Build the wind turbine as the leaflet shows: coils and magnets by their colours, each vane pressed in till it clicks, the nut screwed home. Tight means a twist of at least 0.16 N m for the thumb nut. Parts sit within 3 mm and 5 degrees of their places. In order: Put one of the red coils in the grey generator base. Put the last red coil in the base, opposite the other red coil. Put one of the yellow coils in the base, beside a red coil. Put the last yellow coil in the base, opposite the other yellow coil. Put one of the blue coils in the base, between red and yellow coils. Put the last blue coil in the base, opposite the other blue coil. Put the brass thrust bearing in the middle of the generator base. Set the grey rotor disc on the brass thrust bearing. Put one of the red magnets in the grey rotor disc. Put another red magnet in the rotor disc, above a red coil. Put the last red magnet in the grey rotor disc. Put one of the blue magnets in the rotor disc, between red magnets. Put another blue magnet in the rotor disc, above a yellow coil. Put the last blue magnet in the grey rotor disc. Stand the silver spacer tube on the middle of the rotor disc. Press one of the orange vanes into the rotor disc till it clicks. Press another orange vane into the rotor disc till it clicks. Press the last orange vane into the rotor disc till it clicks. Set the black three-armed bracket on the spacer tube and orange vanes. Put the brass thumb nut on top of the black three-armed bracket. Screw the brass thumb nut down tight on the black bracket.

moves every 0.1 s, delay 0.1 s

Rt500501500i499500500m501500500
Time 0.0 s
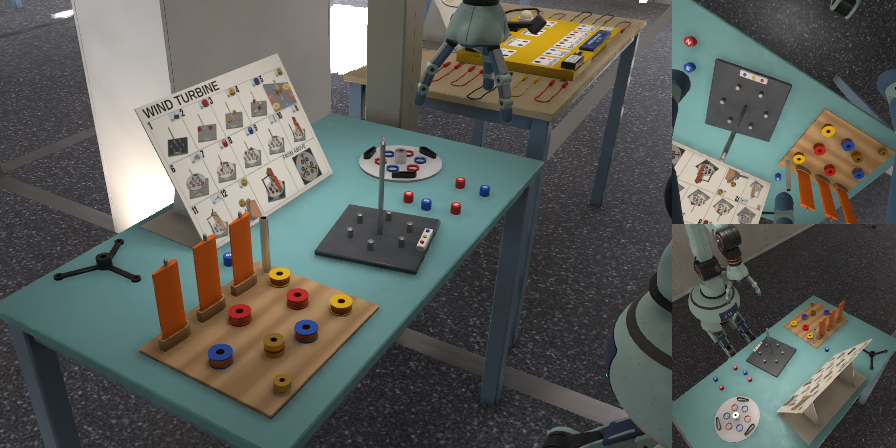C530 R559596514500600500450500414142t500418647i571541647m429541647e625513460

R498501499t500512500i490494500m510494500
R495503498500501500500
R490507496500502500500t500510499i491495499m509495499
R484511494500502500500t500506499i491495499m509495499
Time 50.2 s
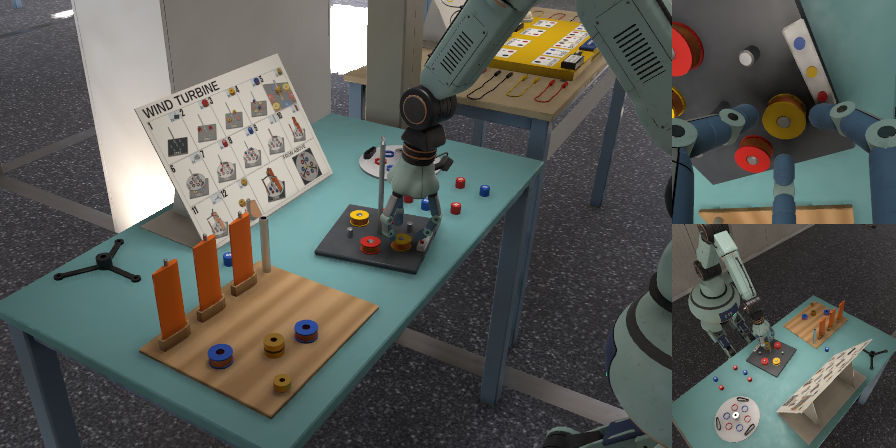C530 R536665528488599505522507403045t500469647i526515647m474515647e585534491

R492490468
R494496477
R497499492
hold
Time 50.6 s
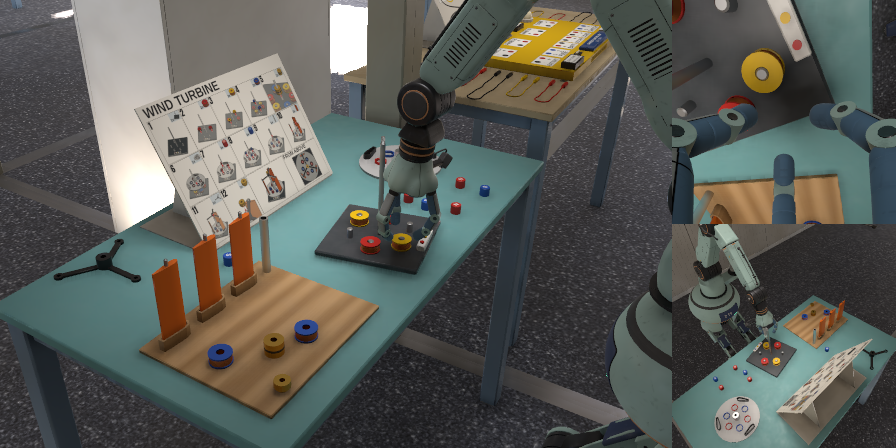C530 R534660518489599505522508403046t500469647i527515647m474515647e587530485

hold
R493499484500502499500t500498500i502501500m498501500
R486499470499504499500
R485499471499509500500
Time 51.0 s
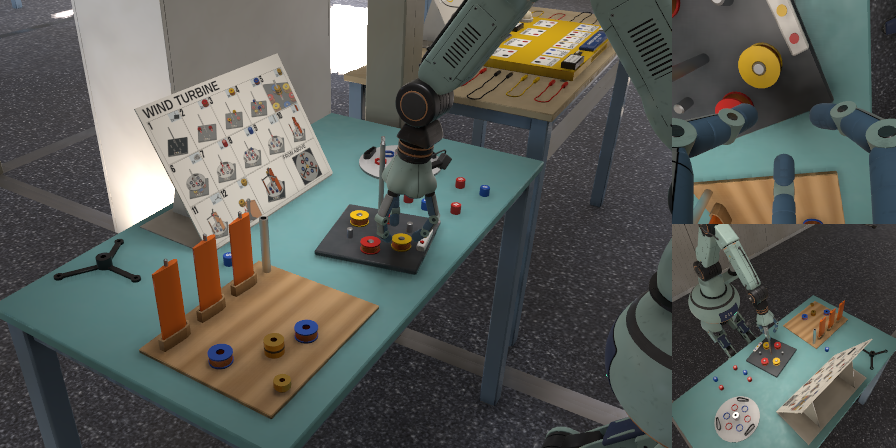C530 R533659515489599505521507402047t500468647i527515647m473516647e587530484

R486499479499514499500
R485500481498515499500
R483501479498516499500
R483501478498516499500
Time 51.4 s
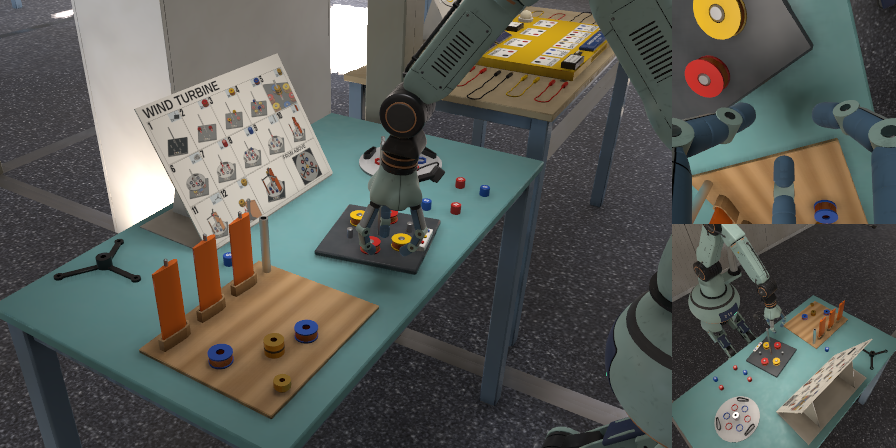C530 R526659505491599505503506400050t500467647i528516647m472516647e584531480

R482500478498516499500
R482500478498517499500
R482500478498516500500
R482500478498516500500
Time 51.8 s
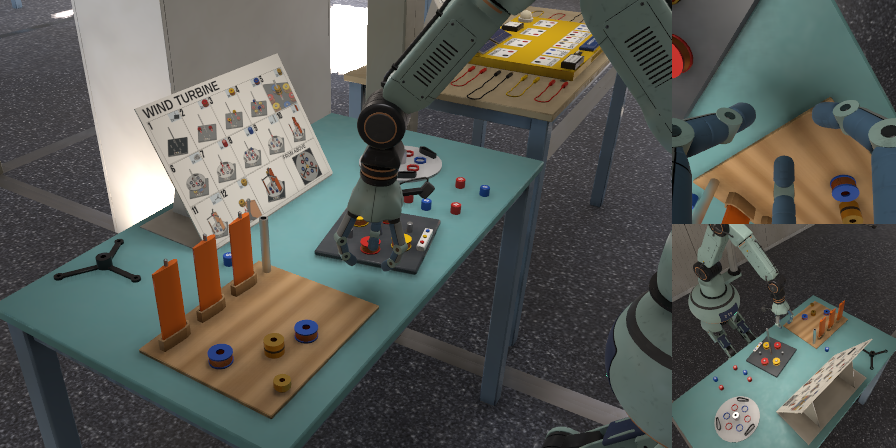C530 R518659495495600505478503403050t500467647i529516647m472516647e579533476

R482501478498516499500
R482501478498516499500
R482500477498516499500
R482500478498516499500
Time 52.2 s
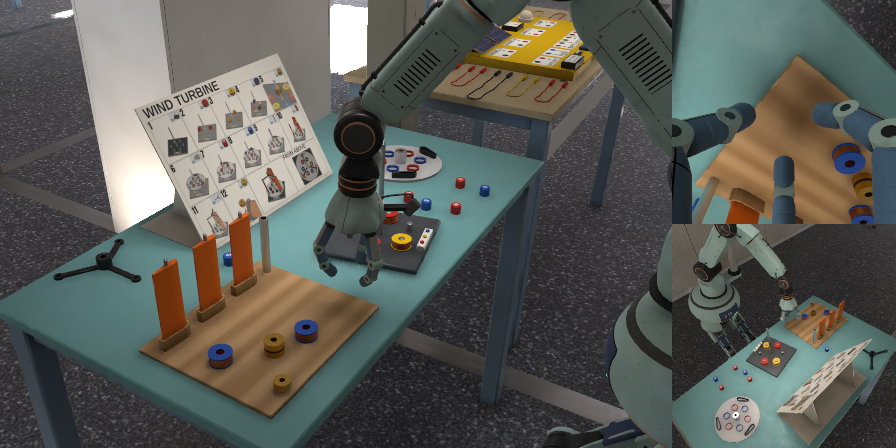C530 R511660485497600503455501411050t500467647i529516647m472516647e574536473

R482500478498516499500
R482500478498516499500
R482501478498516500500
R483503481499514500500
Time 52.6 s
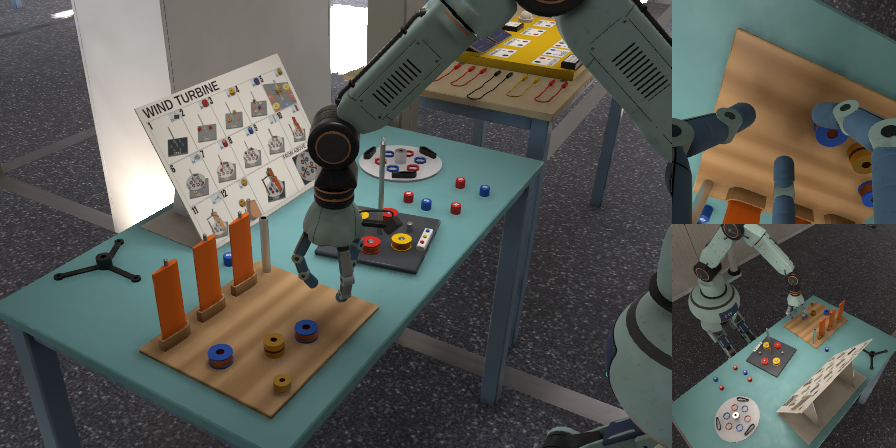C530 R503659475499600501434501425050t500467647i529516647m472516647e569540469

R484506483499511499500
R485512484499506500500
R487516486
R490513491
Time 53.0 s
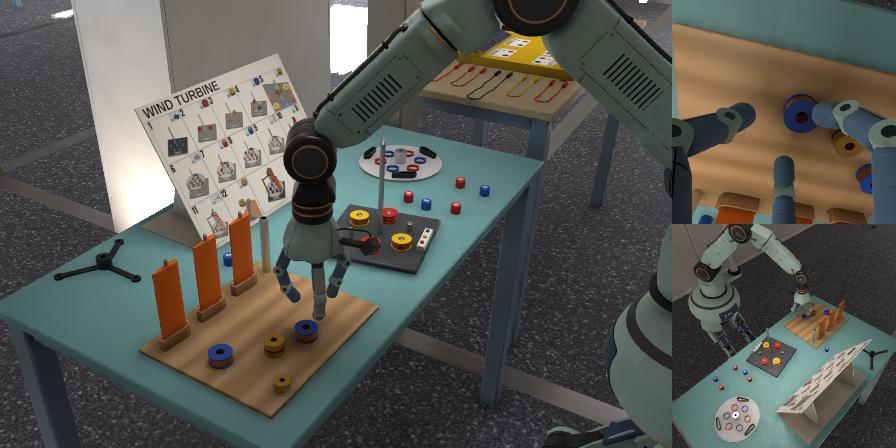C530 R496663467500600500423500436050t500467647i529516647m472516647e563545466

R494508495
R498504497
R499501499
hold
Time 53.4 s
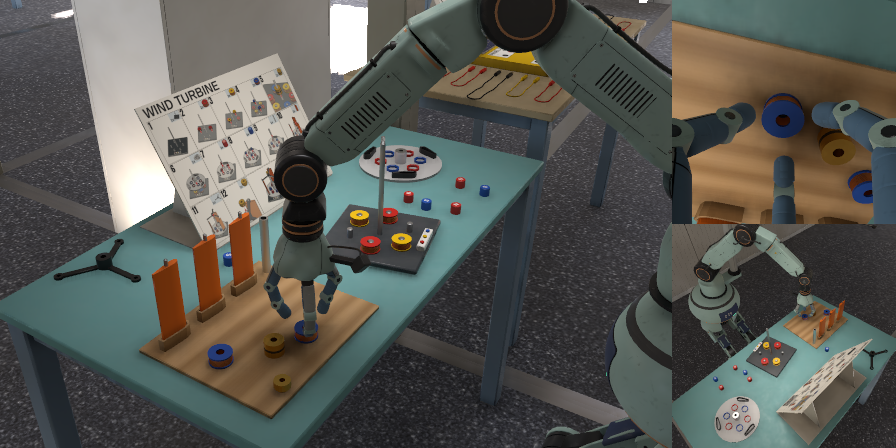C530 R493667464500600500423500436050t500467647i529516647m472516647e560549464

hold
hold
R500502500
R500505500
R500506501
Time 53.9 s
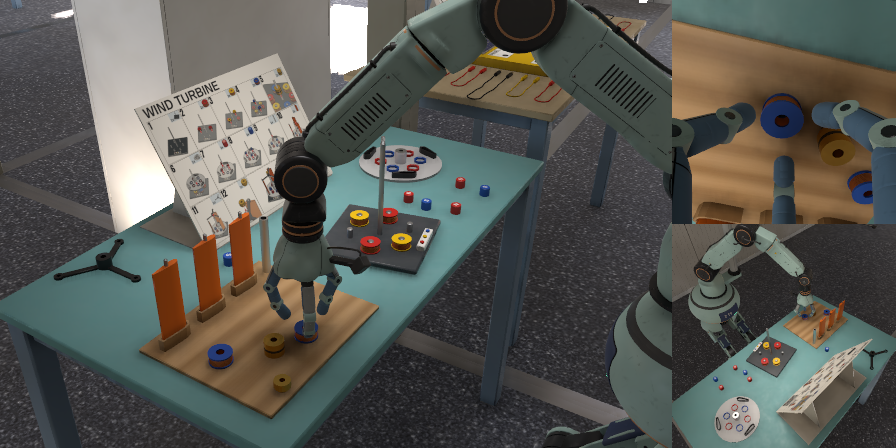C530 R493667464500600500423500436050t500467647i529516647m472516647e560549464

R500506501
R500506501
R500506500
R500505500
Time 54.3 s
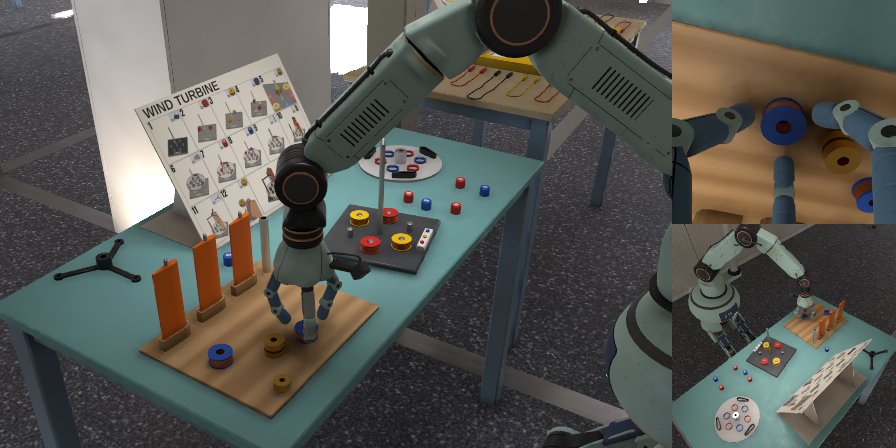C530 R493670465500600500423500436050t500467647i529516647m472516647e559551465

R500505500
R500505500
R500505500
R500504500
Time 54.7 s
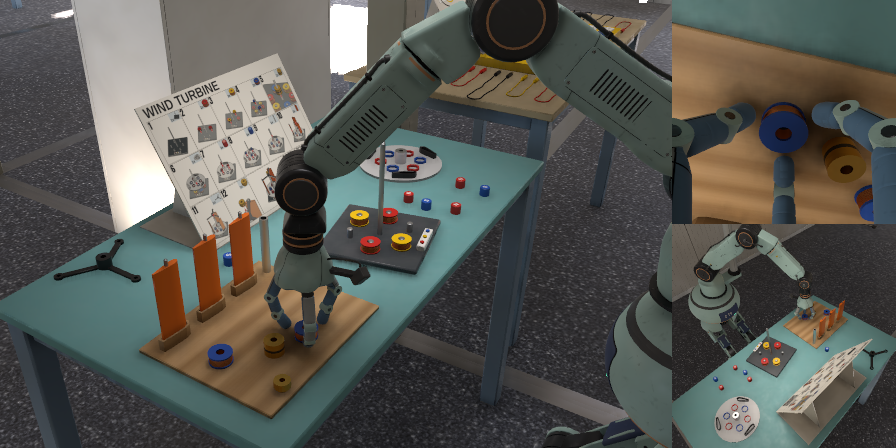C530 R493672464500600500423500436050t500467647i529516647m472516647e558552465

hold
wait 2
Rt500505500i495497500m505497500
hold
Rt500505500i495497500m505497500
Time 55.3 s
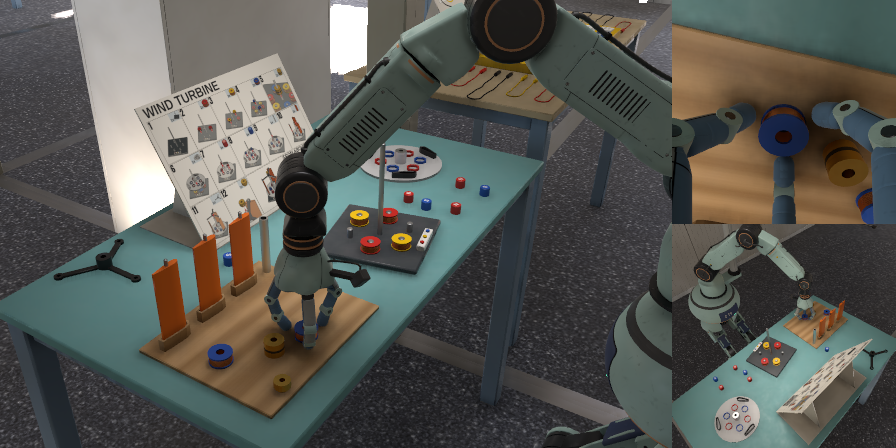C530 R493673465500600500423500436047t500468647i528516647m473516647e558552465

Rt500505500i495497500m505497500
Rt500505500i495497500m505497500
Rt500505500i495497500m505497500
Rt500502499i496498498m503498498
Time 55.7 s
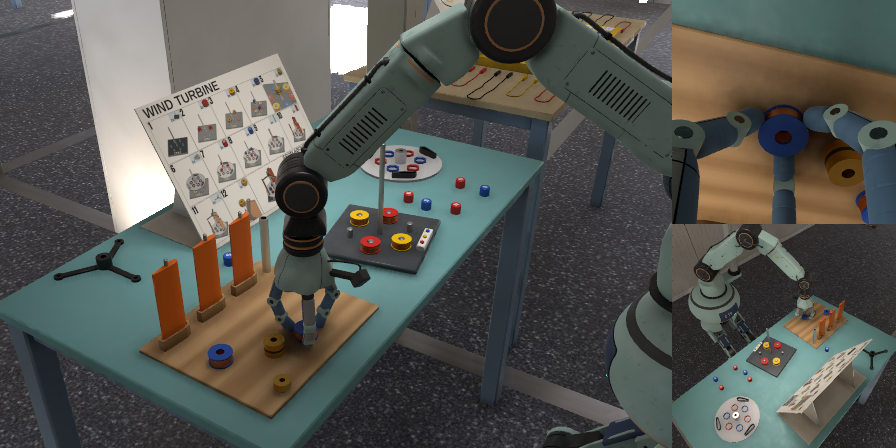C530 R493673464500600500423500436035t500474647i522513647m479512647e558552465

Rt500507497i490494495m509495495
Rt500512495i484491492m515491492
Rt500514494i483490491m517491492
hold
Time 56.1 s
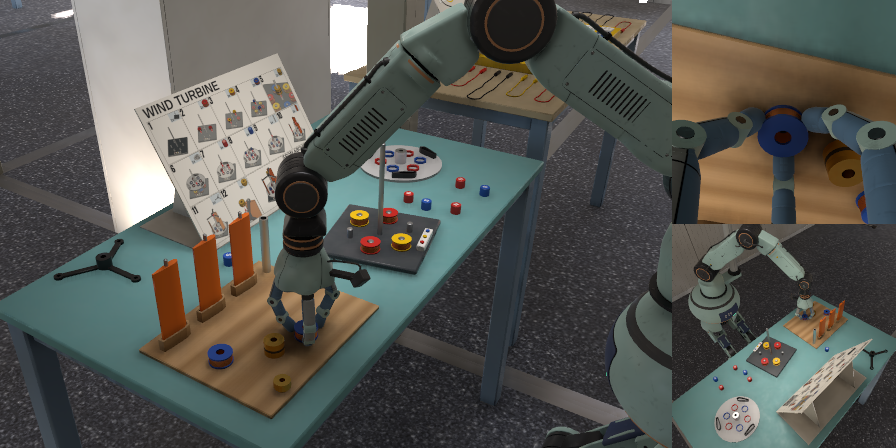C530 R493673464500600500423500436032t500475647i521512647m480511646e558552465

R500498500
R500495500t500512495
R500489500
R500481500
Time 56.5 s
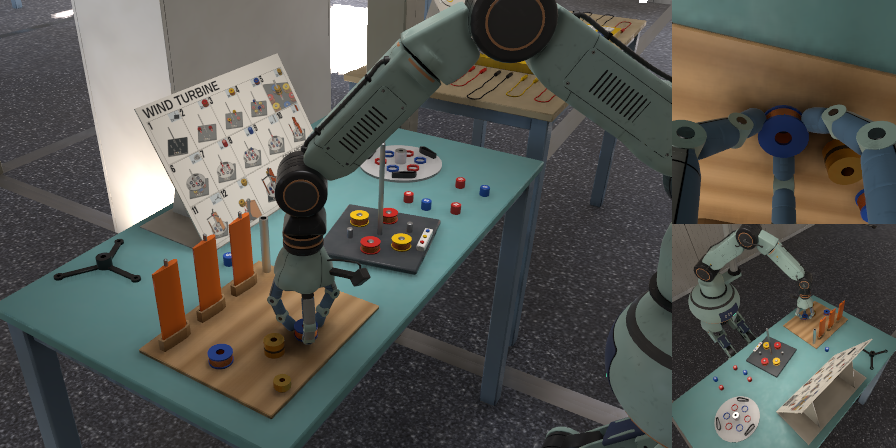C530 R493672465500600500423500436032t500476646i521512646m480511646e558552465

R505477505
R514479515
R523485525
R528492531
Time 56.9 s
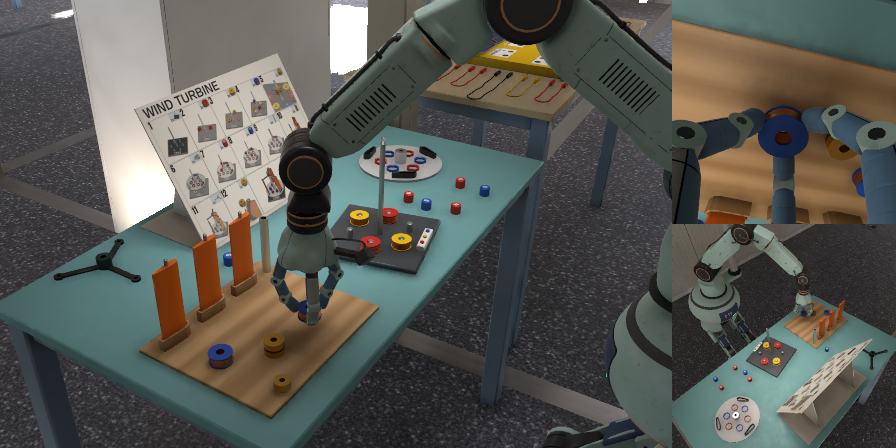C530 R495664467499600500423499436032t500476646i521512646m480511646e563546466

R530496532
R531497532500500499500
R531498533
R531498533
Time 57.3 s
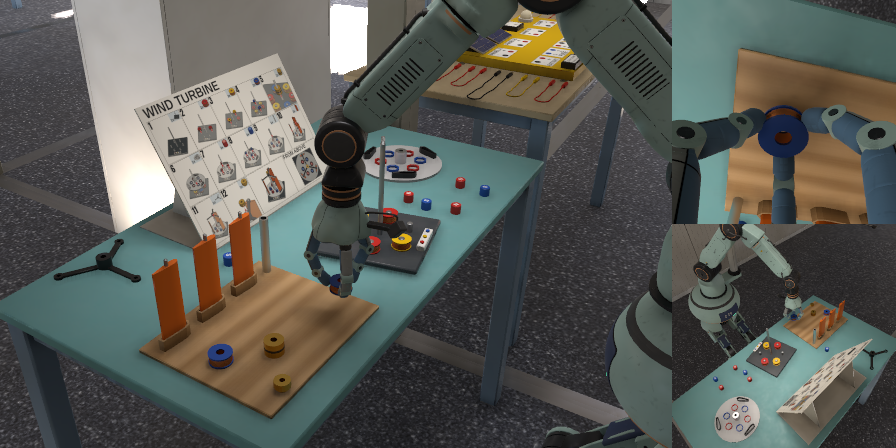C530 R508661481499600500423499436032t500476646i521512646m480511646e571539472

R531498533
R531497533
R531498534
R529498534
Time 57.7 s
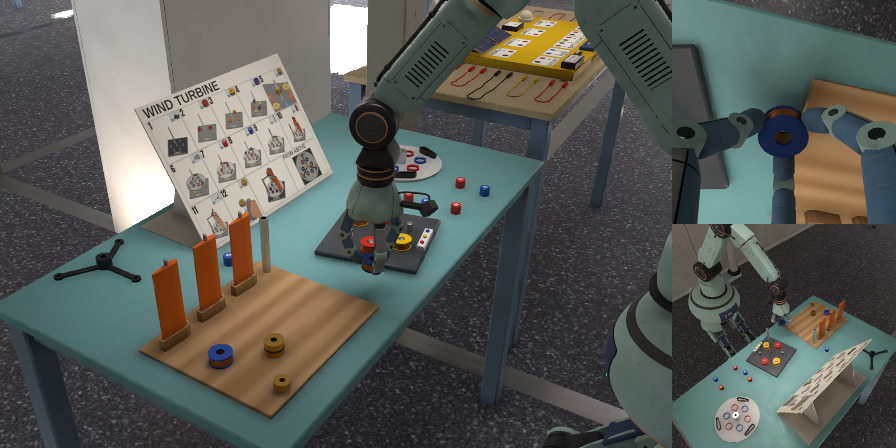C530 R522660496500600499423499436031t500476646i521512646m480511646e579534478

R528498534
R528498535
R527499536
R526500536
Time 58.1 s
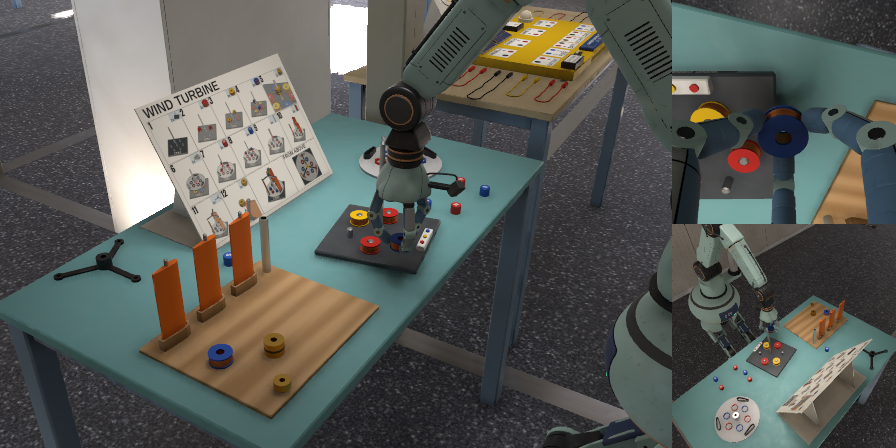C530 R535659511500600499423499436031t500476646i521512646m480511646e585531484

R525500537
R524500537
R519501538
R506502539
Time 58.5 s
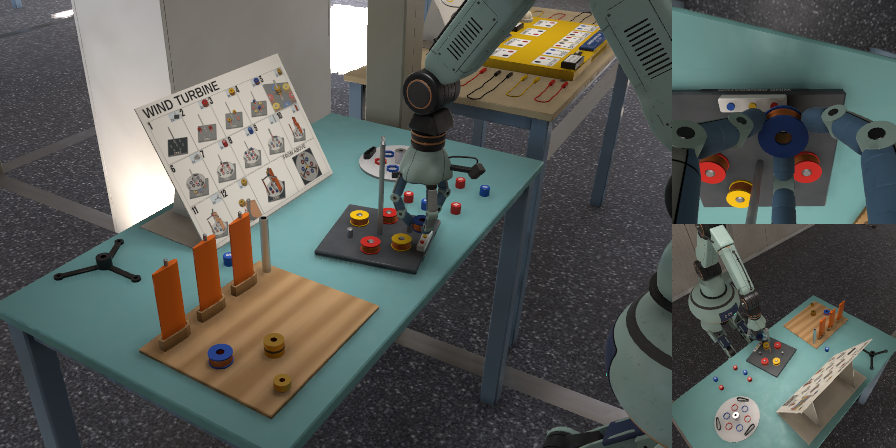C530 R546659527500600499423499436031t500476646i521512646m480511646e589531490

R493505535
R485510524
R484512512
R487510504
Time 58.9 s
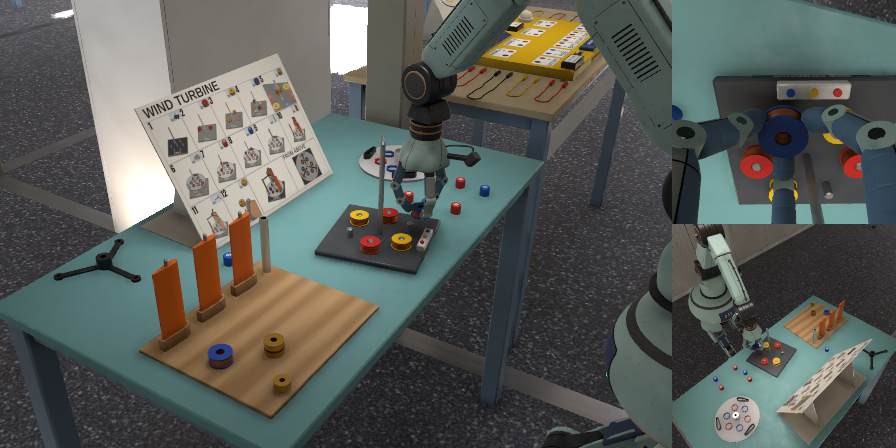C530 R545662542500600499423500436031t500476646i521512646m480511646e587537498

R492506501
hold
R499500500
hold
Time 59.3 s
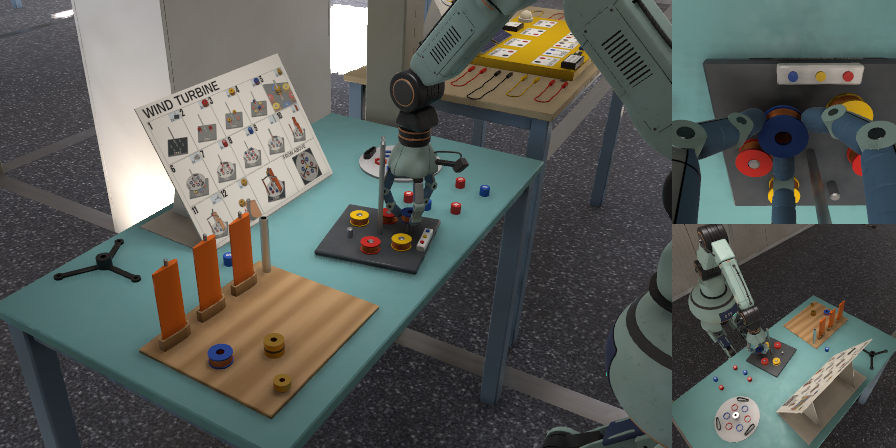C530 R541665543500600500423500436031t500476646i521512646m480511646e584540500

hold
R500500500
R500501500
R500503500
R500504500
R500504500
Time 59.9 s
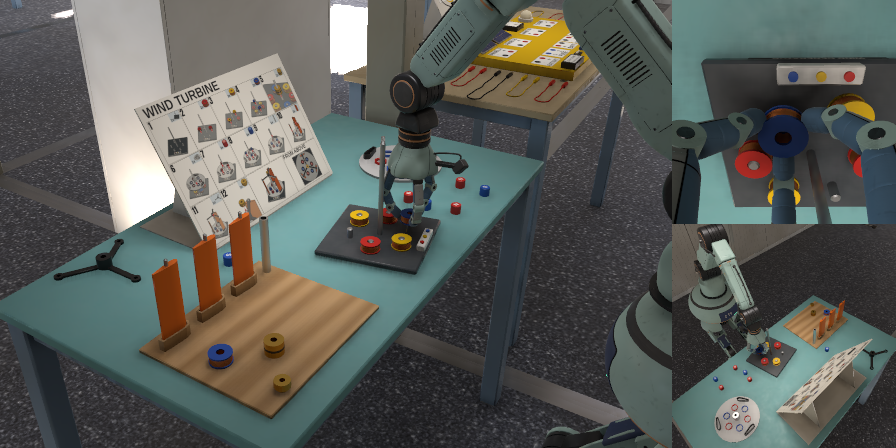C530 R541666543500600500423500436031t500476646i521512646m480511646e583541500

R500505500
R500506501
R500505501
R500505500
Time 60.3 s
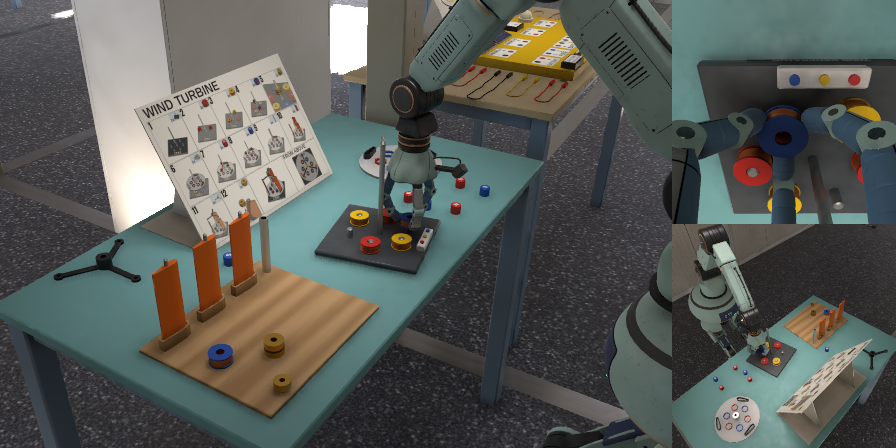C530 R541668543500600500423500436031t500476646i521512646m480511646e583542501

R500505500
R500505500
R500505500
R500505500
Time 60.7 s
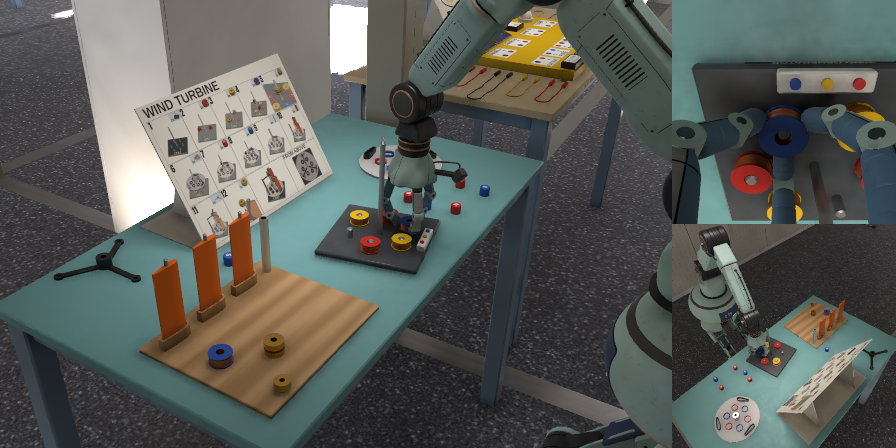C530 R541670543500600500423500436031t500476646i521512646m480511646e582543501

R500504500
R500502500
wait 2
R500501500t500508497i490494496m510495496
Rt500501500i498499500m502499500
Rt500498500i501501500m499501500
Rt500496500i503502500m497502500
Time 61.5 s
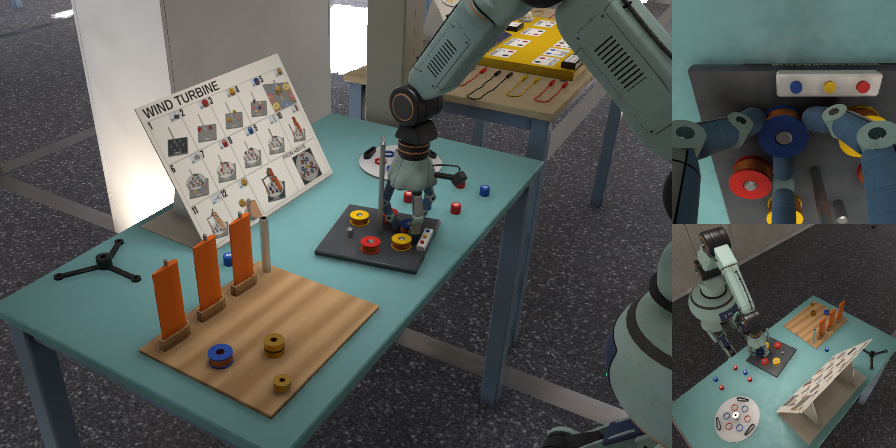C530 R541672543500600500423500436033t500475646i522512647m479512647e581544502

Rt500496500i504502500m496502500
Rt500497500
Ri502501500m497502500
Rt500499500i501501500
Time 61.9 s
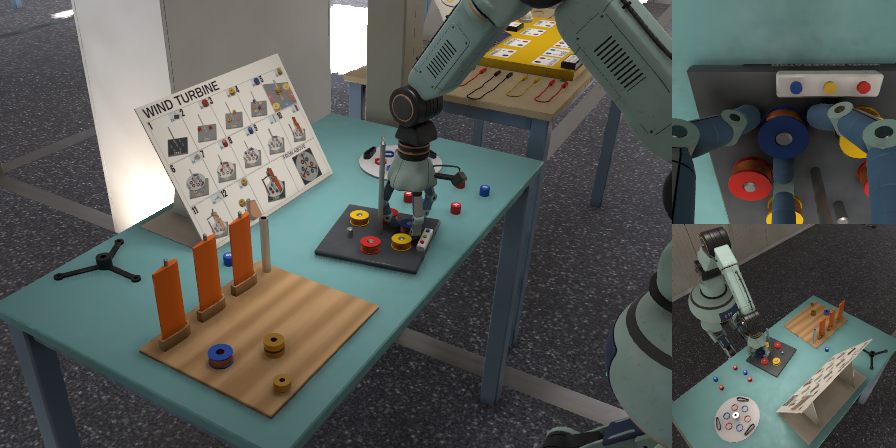C530 R541672543500600500423500436042t500471646i526514647m475514647e581544502

hold
Rt500499500
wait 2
R500496500
R500491500
R501482500
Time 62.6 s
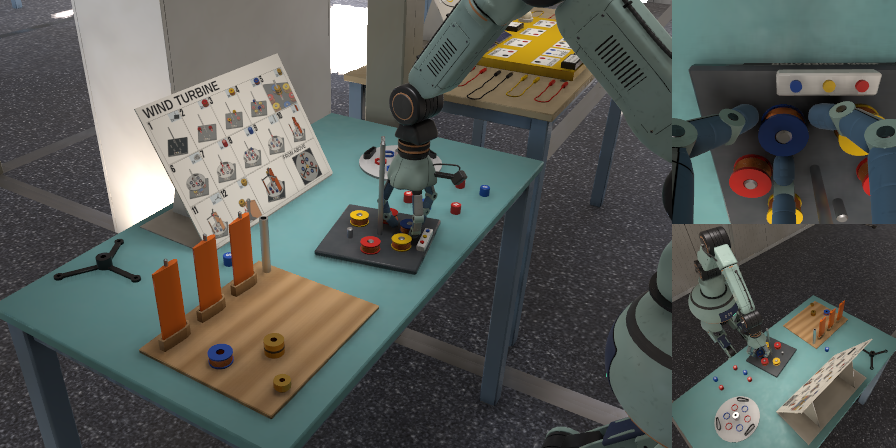C530 R541671543500600500423500436045t500470646i526515647m474515647e581544502

R503476498
R512476490
R519481483
R514489488
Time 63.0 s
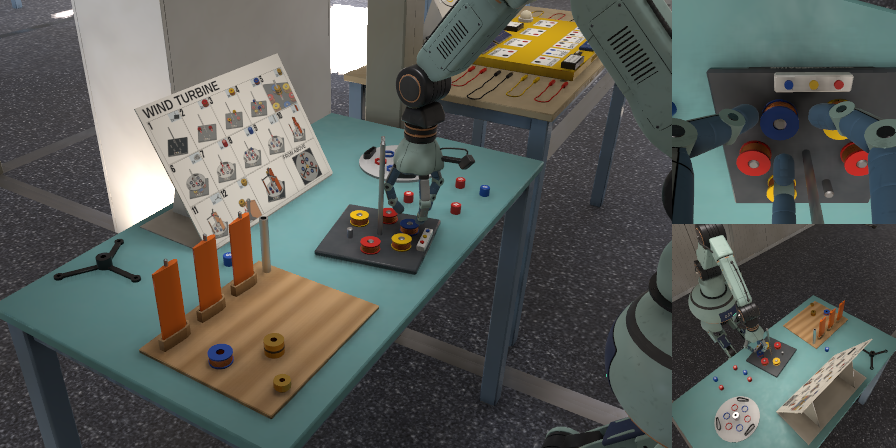C530 R544661540500600500423500436045t500470646i526515647m474515647e586538498

hold
R500500500
R500501500
R499500496t500498500i502502500m498501500
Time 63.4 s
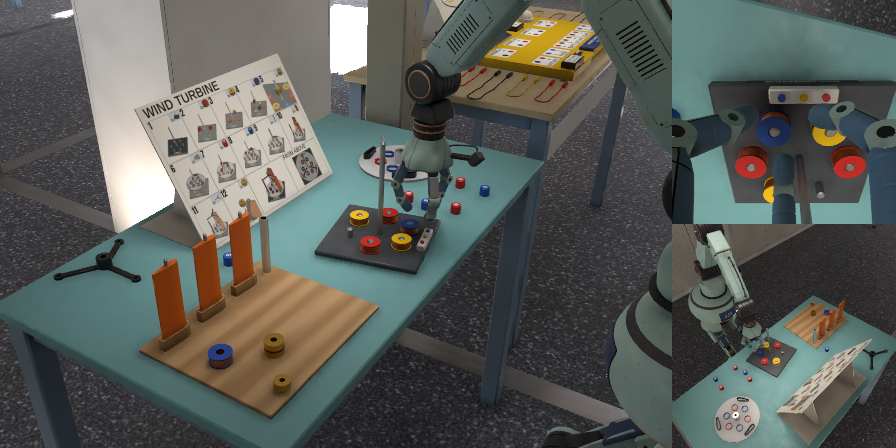C530 R547660538500600500423500436045t500470646i526515647m474515647e589534495

R493499481
R486499465t500498500m498501500
R483499457
R482498457
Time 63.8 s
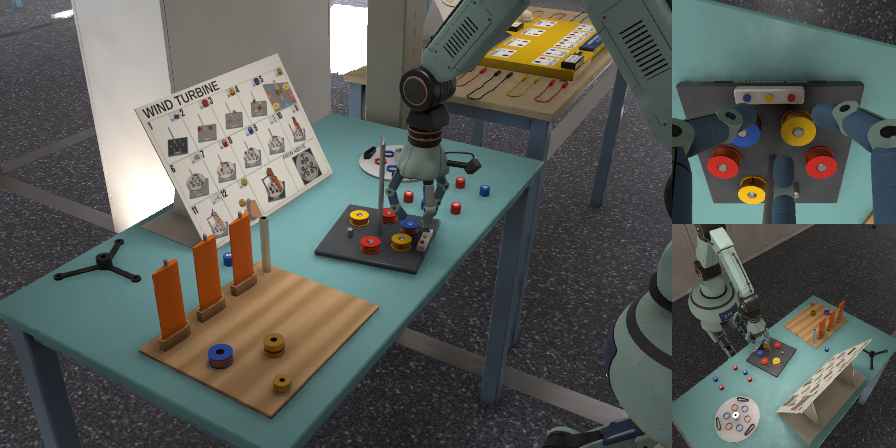C530 R543659528500600500423500436049t500467646i528517647m472516647e588533491

R480499459
R477500460
R474500462
R471499464
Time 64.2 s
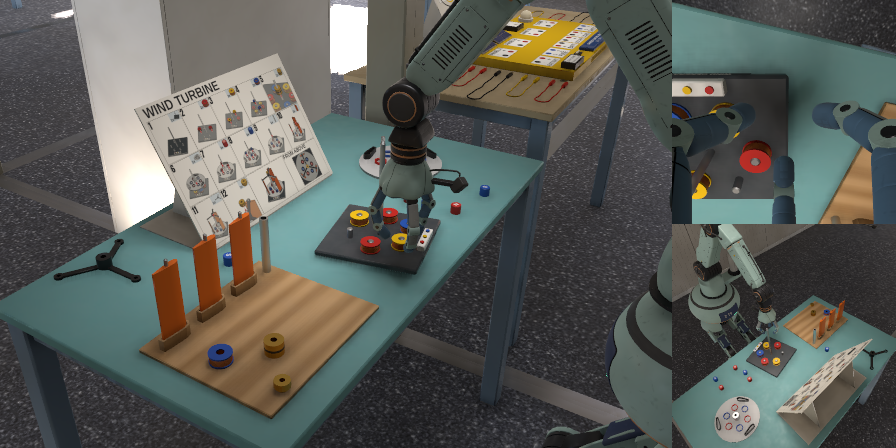C530 R533659510500600500423500436050t500467646i528517647m472516647e585531484

R470499465
R470500466
R469500467
R469500467
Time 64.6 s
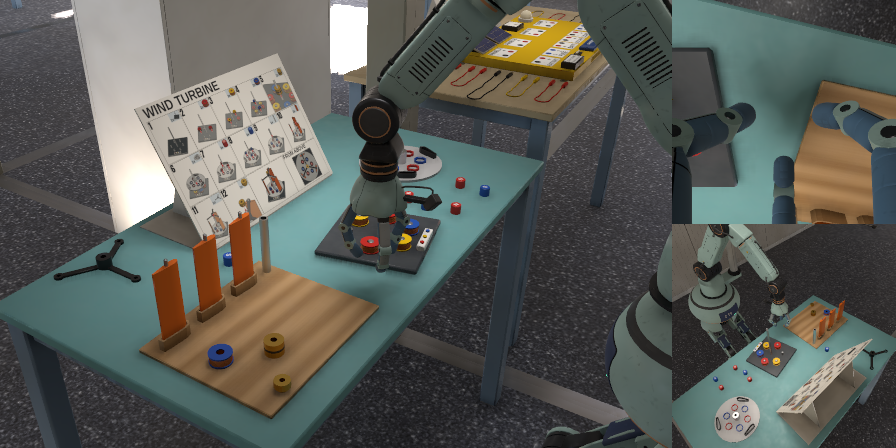C530 R520659494500600500423501436050t500467646i528517647m472516647e579533478

R469500466
R468500466
R467500466
R468500467
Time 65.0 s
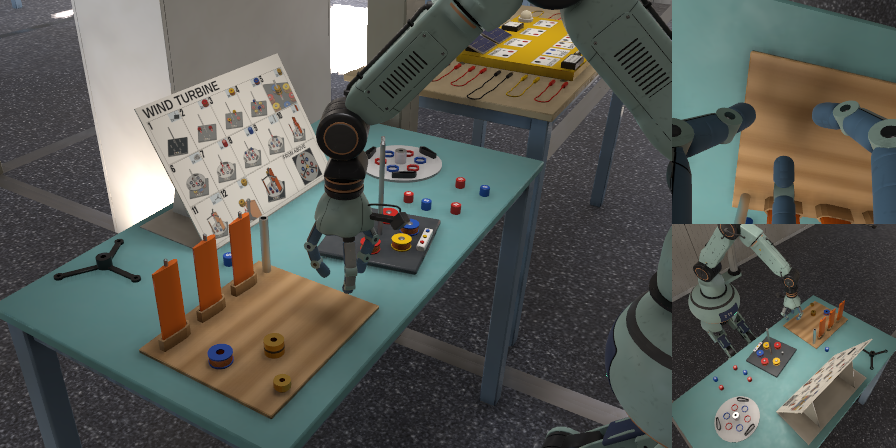C530 R506659479501600500423501436050t500467646i528517647m472516647e572538472

R467500468
R465501470
R463501472
R461502474
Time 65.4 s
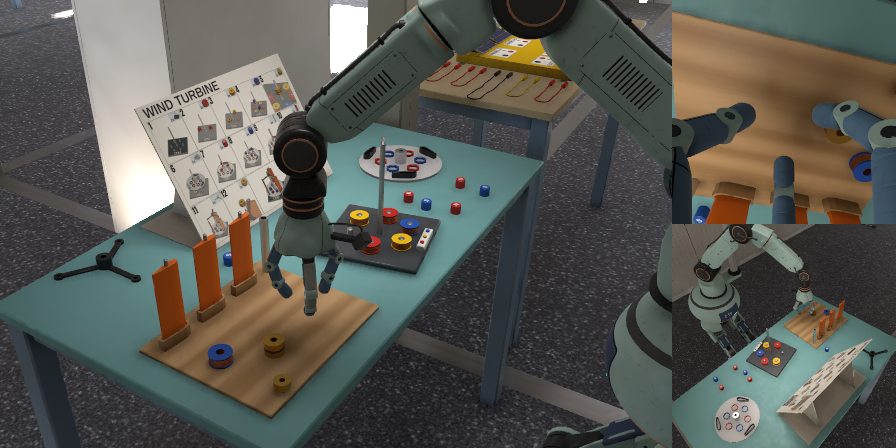C530 R491659466501600500423501436050t500467646i528517647m472516647e564545465

R460502477
R460502479
R459503480
R461505481
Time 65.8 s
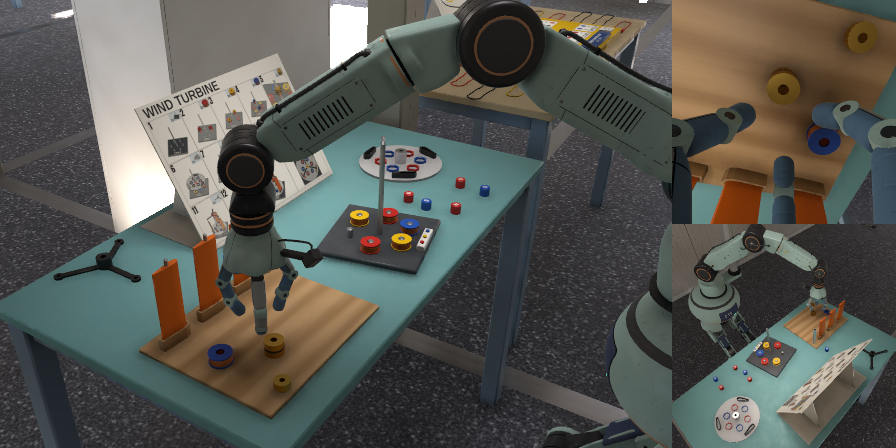C530 R474659455501600500423501436050t500467646i528517647m472516647e554558460

R470511486
R479517492
R487515496
R493510498
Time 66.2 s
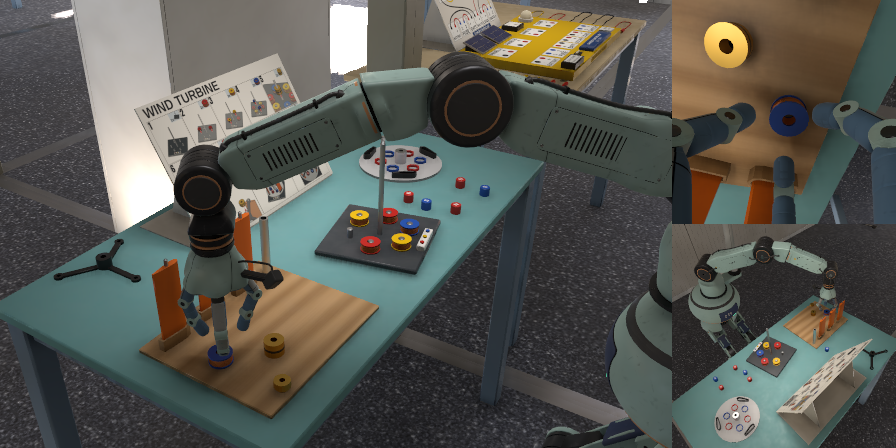C530 R462665450501600500423501436050t500467646i528517647m472516647e545576455

R497504499
R499501500
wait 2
R500501500
R500504500
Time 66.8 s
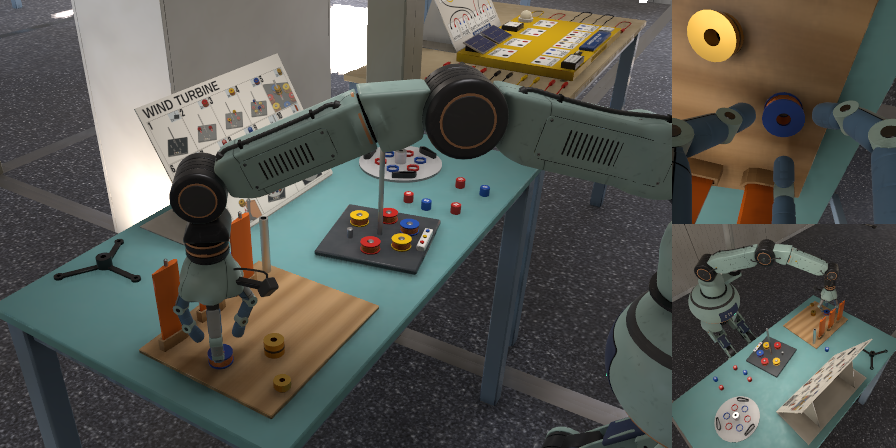C530 R461667450500600500423500436050t500467646i528517647m472516647e544579455

R500506500
R500506500
R500506500
R500506500
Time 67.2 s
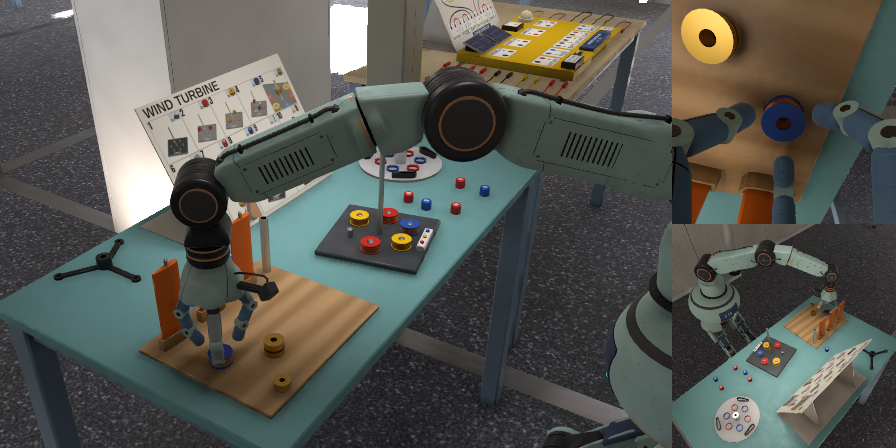C530 R461669450500600500423500436050t500467646i528517647m472516647e544580455

R500506500
R500506500
R500505500
R500505500
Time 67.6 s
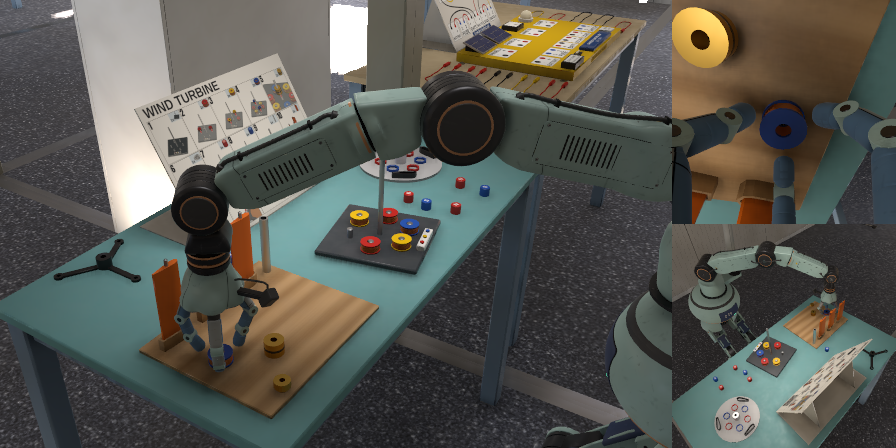C530 R461671450500600500423500436050t500467646i528517647m472516647e543582455

R500505500
hold
R499501500
hold
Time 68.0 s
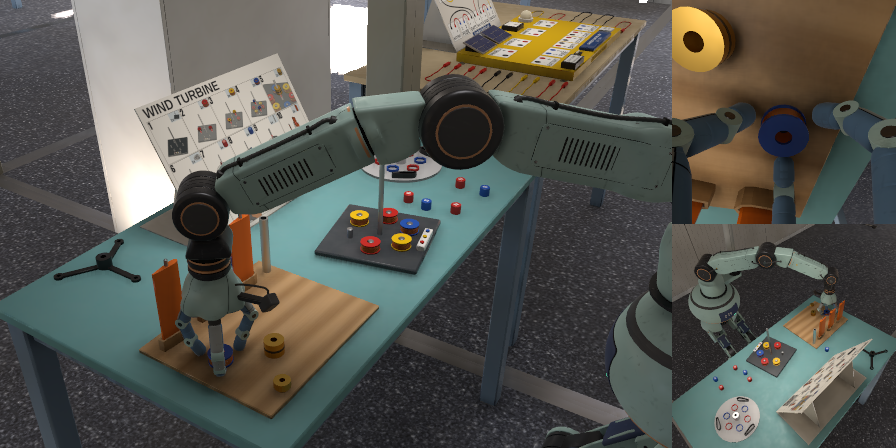C530 R461673450500600500423500436050t500467646i528517647m472516647e543583455

hold
Rt500504500i495497500m504498500
Rt500505500
Rt500505500i495497500m504498500
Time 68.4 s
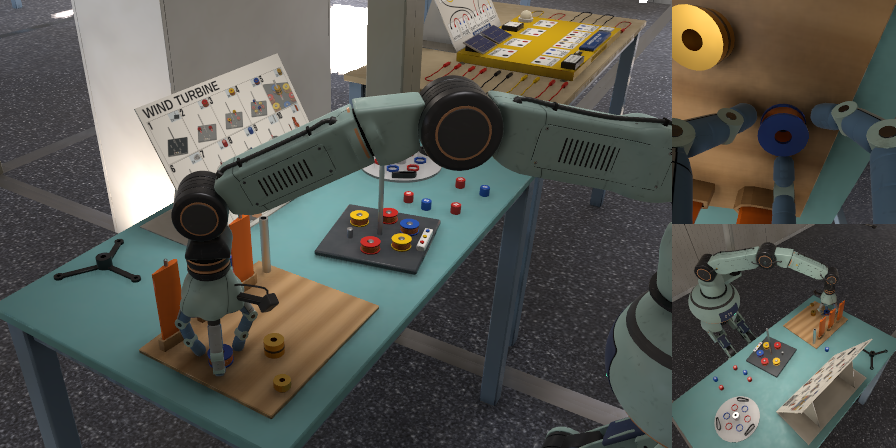C530 R461673450500600500423500436045t500469646i526515647m473515647e543583455

Rt500505500i495497499m504497500
Rt500505500i495497499m504497500
Rt500505500i495497500m504497500
Rt500499500i500499500m505498500
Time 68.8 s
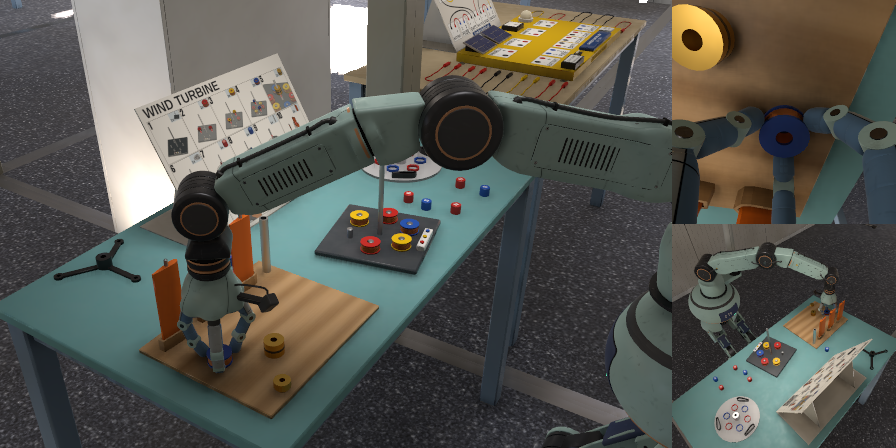C530 R461673450500600500423500436035t500474647i521513647m478512647e543583455

Rt500503499i497497499m503499499
Rt500508497i490494495m509495496
Rt500512496i487492494m511494495
hold
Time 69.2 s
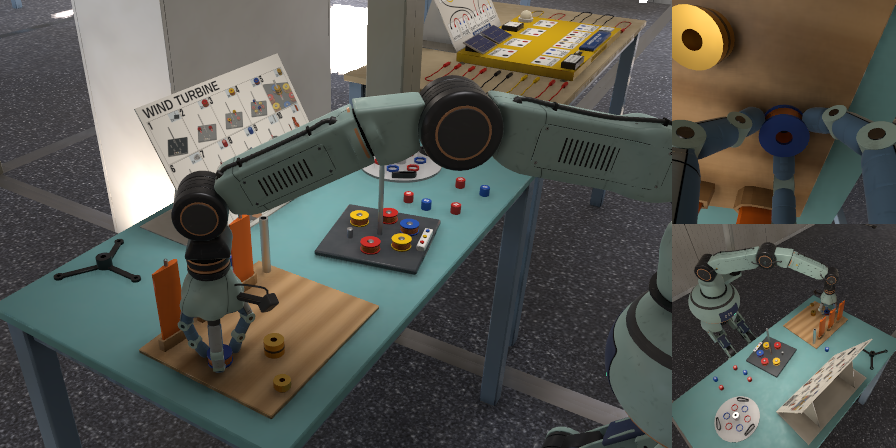C530 R461673450500600500423500436033t500475647i521513647m480512647e543583455

Rt500510496m510494495
R501496500m510493495
R501492500
R501484500
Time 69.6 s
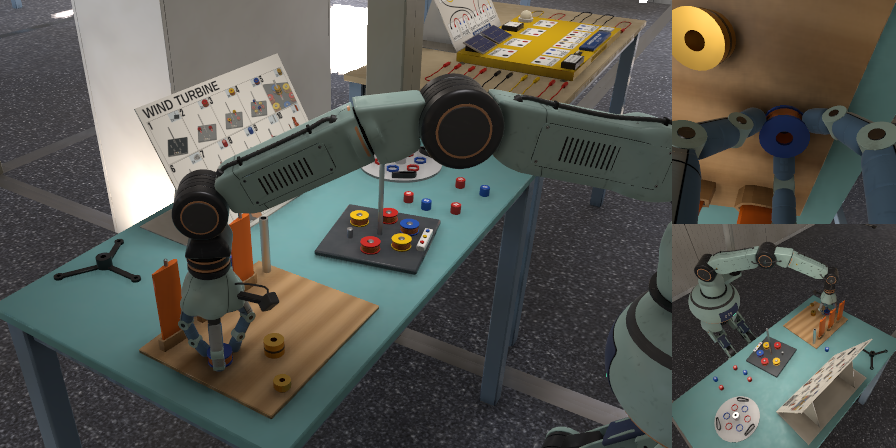C530 R461672450500600500423500436032t500476647i521513647m480512646e543583455

R502477501
R509477510
R516480521t500510496i487491494m511493495
R522487531t500512496i486490493m513492494
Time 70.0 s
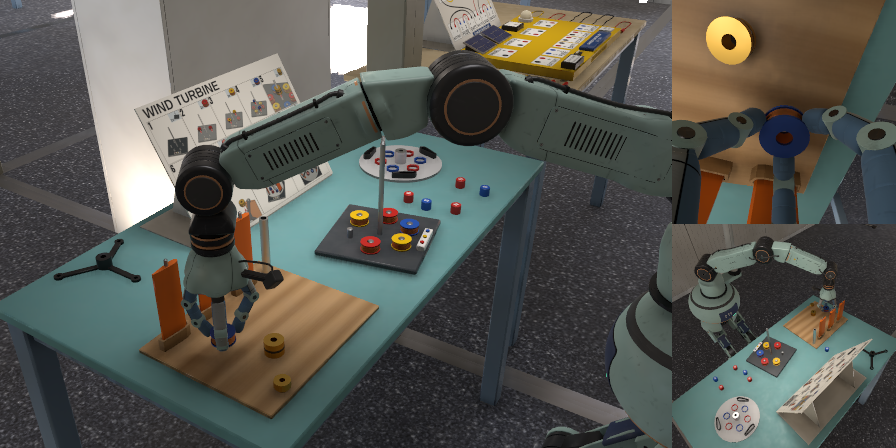C530 R464663453500600500423500436032t500476647i520513647m480512646e545575456

R524494536t500513495i484490492m514491493
R525498538i484489491m515491492
R525498538
R525498538t500514494i484489492
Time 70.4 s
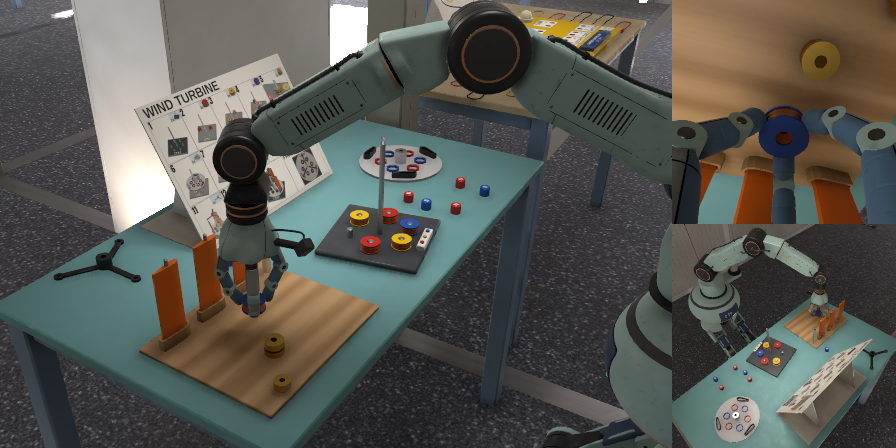C530 R474661469500600500423499436031t500476647i520512646m480511646e552562464

R525498539
R525498539
R523498538
R522498539
